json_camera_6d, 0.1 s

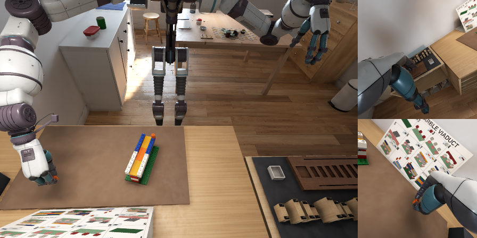R -479 219 661, -6 67 74, 37 71 -60, 2, tips 21 43 153, 24 75 155, 9 55 83. L 531 -293 755, -6 67 74, -6 -75 66, 119, tips 21 13 152, 30 -130 154, 6 -130 154. Base. Camera 748, 6 -67 -74
{"right": {"position": [-0.479, 0.219, 0.661], "rotation": [0.927, -0.237, 0.290, 0.369, 0.706, -0.605], "gripper": 0.002, "thumb": [0.021, 0.043, 0.153], "index": [0.024, 0.075, 0.155], "middle": [0.009, 0.055, 0.083]}, "left": {"position": [0.531, -0.293, 0.755], "rotation": [-0.996, 0.004, -0.086, -0.060, -0.746, 0.663], "gripper": 0.119, "thumb": [0.021, 0.013, 0.152], "index": [0.030, -0.130, 0.154], "middle": [0.006, -0.130, 0.154]}, "base": [0.000, 0.000, 0.000]}

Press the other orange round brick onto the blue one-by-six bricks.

{"right": {"position": [-0.430, 0.192, 0.676], "rotation": [0.910, -0.276, 0.308, 0.410, 0.697, -0.589], "gripper": 0.000, "thumb": [0.021, 0.048, 0.152], "index": [0.025, 0.071, 0.154], "middle": [0.009, 0.054, 0.083]}, "left": {"position": [0.531, -0.293, 0.755], "rotation": [-0.996, 0.005, -0.086, -0.061, -0.746, 0.663], "gripper": 0.119, "thumb": [0.021, 0.013, 0.152], "index": [0.030, -0.130, 0.154], "middle": [0.006, -0.130, 0.154]}, "base": [0.000, 0.000, 0.000]}
